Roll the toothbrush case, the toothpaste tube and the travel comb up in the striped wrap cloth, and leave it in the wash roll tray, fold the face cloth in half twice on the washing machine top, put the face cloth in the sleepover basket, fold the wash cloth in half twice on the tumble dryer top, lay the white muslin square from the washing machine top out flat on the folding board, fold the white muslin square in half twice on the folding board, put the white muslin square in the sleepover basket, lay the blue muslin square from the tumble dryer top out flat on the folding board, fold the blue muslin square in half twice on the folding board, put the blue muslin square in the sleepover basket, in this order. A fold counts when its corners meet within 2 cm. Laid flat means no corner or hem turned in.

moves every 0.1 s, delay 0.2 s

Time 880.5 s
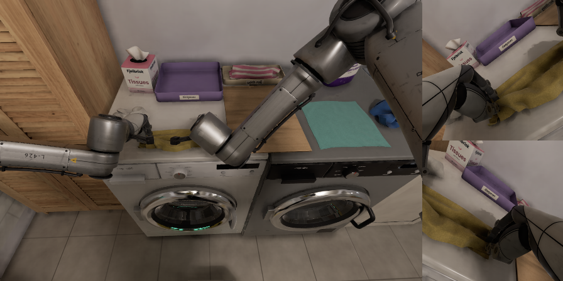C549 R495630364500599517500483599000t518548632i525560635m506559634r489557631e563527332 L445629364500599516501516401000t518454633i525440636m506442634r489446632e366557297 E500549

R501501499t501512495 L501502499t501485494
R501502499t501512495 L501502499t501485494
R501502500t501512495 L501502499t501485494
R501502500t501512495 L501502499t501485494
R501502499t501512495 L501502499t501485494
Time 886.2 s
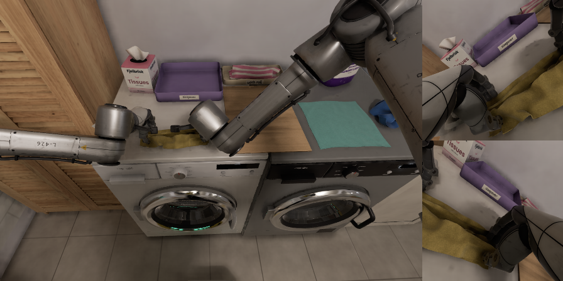C549 R494631371500599512500488599028t515530633i525573636m506573636r489571631e563528332 L446630371500599514501514401040t514477633i524421635m506420635r489422631e369558301 E500549

R501501497505500500500t498490501i500504500m500504500r500505500 L501501497508500500500t500502501r500501500
R501501496504500500500t499493501i500500499m500499500r500501500 L501503496505500500500t500499500i500501500m500501500
R501502496t498489501i500503500m500503500r500503500 L500504495504500500500t500497500i500503500m500503500r500503500
R501503496502500500500i500501500m500500499r500500499 L500504496504500500500t500496500i500502500m500501500r500505500
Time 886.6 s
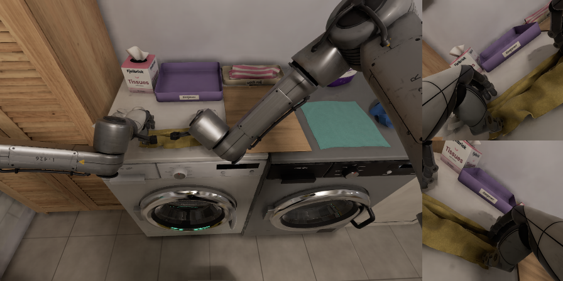C549 R494630371500598521500479598032t515529634i525577636m506577636r489577631e563530333 L446629371500596527500527404045t514480634i524419635m506419635r488418631e368563298 E500549

R501503497502500500500m500501500r500500499 L500504496504500500500t500501500i500501500r500501500
R501503496503500500500t499495501i500498500m500498500r500498500 L500503496505500500500t500500501i500503500m500503500r500503500
R502503496503500500500t500501500m500499500r500495501 L500503495506500500500t500499501i500504500m500504500r500505500
R502503496502500500500t500506499i500495499m500498499r500495501 L500503495505500500500i500504500m500504500
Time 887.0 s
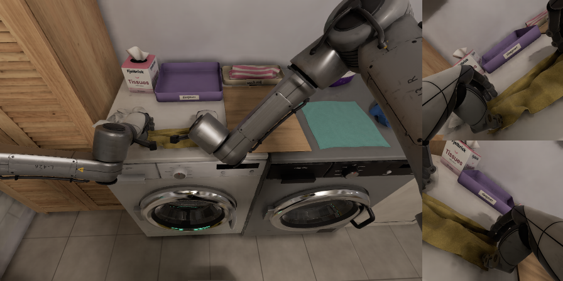C548 R494630370500597524500476597036t515527634i525578636m506578635r489578631e563531333 L446630369500595531500531405036t515473633i524421635m506421635r489422631e367565297 E500549

R502503498500500500500t500498500i500499500m500499500r500499500 L500503498500500500500t500500501i500504500m500504500
R501503500497500500500t499495501r500502500 L501503501495500500500t499501500i500501500m500501500r500503500
R501502501495500500500t499492502 L501503502492500500500t500494499i500505499m500502500r500503500
R501502501494500500500t498491502 L501502502491499500500t499503501i500501500r500499500
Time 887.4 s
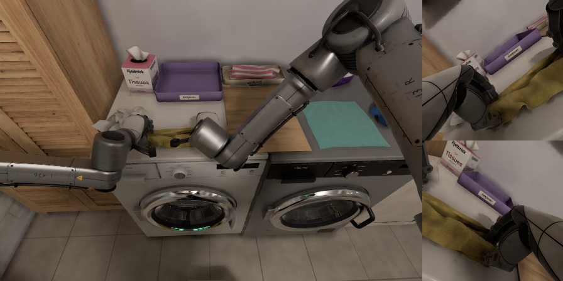C548 R494630369500597526500474597028t516532633i525575635m506576635r489574632e563532334 L445630368501593536500536407026t516468633i524426635m506425635r489427631e366567295 E500549

R501502500495500500500 L500500502492499500500t499500500i500502500r500502500
R501502500495500500500t498490502 L500500501492500500500t500497499i500504499m500502499r500503500
R502502500495500500500t498490502 L500501501492500501500t500497500i500504500m500502500
R501502500495500500500t498489501 L501500501492500500500t499500500i500501500m500501500r500502500
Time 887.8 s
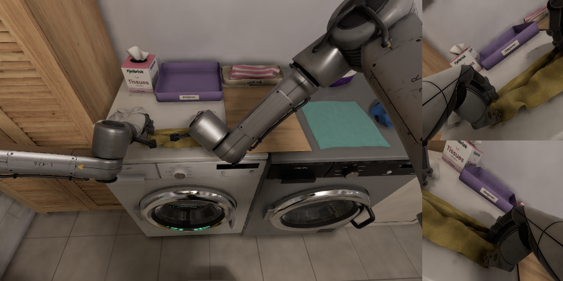C549 R494630369500598518500482598030t515530633i525576635m506576635r489576632e564530333 L445631368501597524501524403021t516465633i524429635m506427635r489428631e367563297 E500549

R501503499494500501500 L501501501492500500500t499502501r500502500
R501502499495500501500t498491501 L501501501492500500500t499503501m500501500r500502500
R502501499497500500500 Lt499504501
R501501499
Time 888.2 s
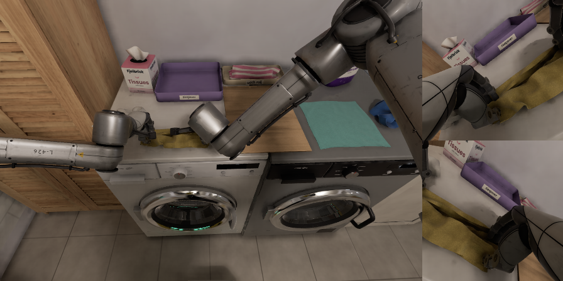C549 R494630369500599510500490599035t514525634i525576635m506576635r489576632e565528333 L445631368501599512501512401016t517462632i524431635m506429635r489432631e368560299 E500549

Rt499497500 Lt499505501i500499500
Rt500499500 L500501499m500499500
hold
Rt500501500 L501501499
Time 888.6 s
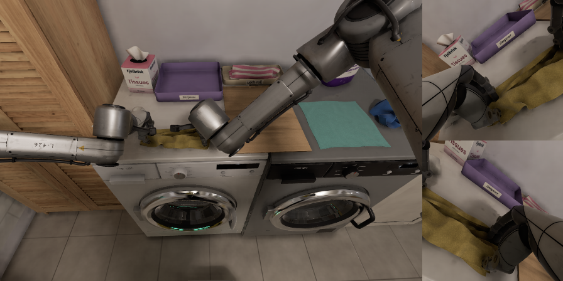C549 R494630369500600507500493600039t514521635i525576635m506576635r489576632e565528332 L445631368501600508501508400018t516464633i524430635m506430635r489434631e368558300 E500549

Rt500501500
Rt500502500 Lm500500501
Rt501503500
R501502500499500500500t501503499 Lt499504501
R501502500497500500500t501504499 L501502499i500499501
R501502501497500500500
R501501501497500500500t500499500i500503500m500502500r500503500 L501502499499500500500
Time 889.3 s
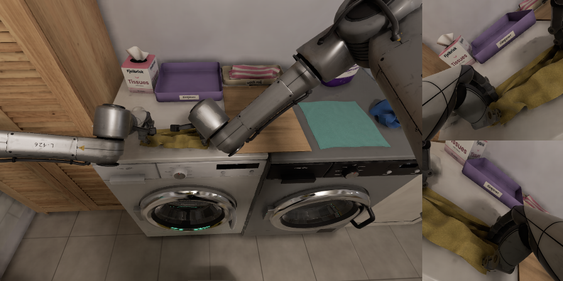C549 R494631369500600505500495600036t514524634i525576635m506576635r489576632e565528333 L445631369501600508501508400019t516464633i524430635m506429636r489434631e368558300 E500549

R501501502498500500500t500499500 L501501500t499505502i500499500m500499500r500498500
R501501502m500502500 L501501502499500500500t499506502r500496500
R501500502t499496500i500503500m500504500r500503500 L501501502t498509501i500495500m500496500r500490500
R501501503t500497500i500502500r500502500 L501502502t499505501i500499500m500499500r500495500
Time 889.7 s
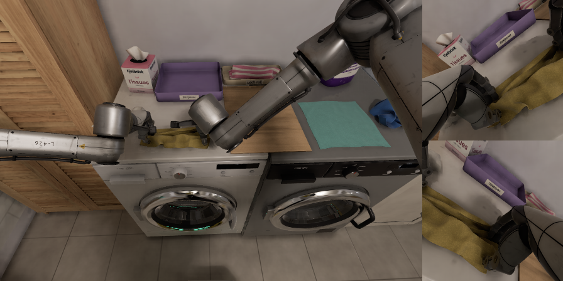C549 R494631370500600501500499600038t514523634i525578635m506577635r489579632e565527332 L445631369501600507501507400021t516465633i525429636m506428636r489433631e369558300 E500549

R500501503t499494500i500504500m500507500r500505500 L501502502499500500500t499509501i500497500m500497500r500495500
R500501502t499497500i500502500m500504500r500502500 L501502502t499507501i501500500m500499500r500499500
R500501502t499494500i500504500m500507500r500504500 L501502503t498511501i500496500m500496500r500496500
R500501502t499496501m500504501r500502500 L501502502t499508501i500499500m500500499r500499500
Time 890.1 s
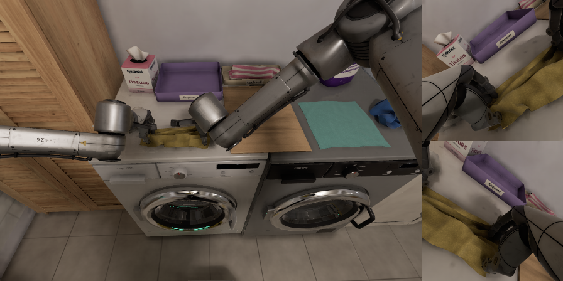C549 R494631371500600501500499600047t513519634i525581635m506583635r489583632e565527333 L446631370501600505501505400028t515470634i525426636m506425636r489425631e369557301 E500549

R500502503t499493500i500506500m500507500r500505500 L501502502500500500500t498511500i500497500m500497500r500497500
R500502503t499496500i500503500m500504500r500502500 L501502502t499508500i500499500m500499500r500499500
R501501502t499493500i500505500m500507500r500505500 L502502502500500500500t498511500i500496500m500496500r500496500
R501501502t499495500i500502500m500505500r500502500 L502502502t499508500i500498500m500498500r500498500
